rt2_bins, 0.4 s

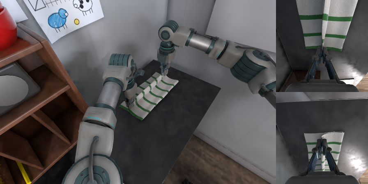R 673 -314 877, 0 0 -100, -98 -17 0, 3. L 631 -52 876, 0 0 -100, -98 -18 0, 3. Camera 320 113 1358, 54 -37 -76, -64 -77 -8

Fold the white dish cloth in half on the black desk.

0 135 129 113 128 128 128 255 133 129 114 128 128 128 255
